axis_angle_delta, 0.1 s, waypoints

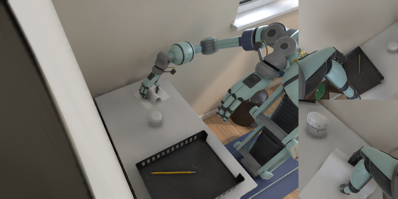R 608 -455 14, 1 0 -100, 99 12 1, 59, tips 15 11 124, 21 84 126, 4 86 125, -12 81 122. L 503 -3 315, 0 0 -100, -100 0 0, 96, tips 15 12 123, 21 -106 124, 4 -106 125, -13 -107 122. Camera 917 274 844, -25 -62 -74, -89 44 -7

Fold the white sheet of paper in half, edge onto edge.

right position: 0.0 0.0 -0.5; rotation: -0.05 -0.25 -0.97 0.6; gripper: 7.0; thumb: 0.0 -0.7 0.0; index: 0.0 0.6 0.0; middle: 0.0 0.4 0.0; ring: 0.0 0.9 0.0
left position: 0.1 0.0 0.0
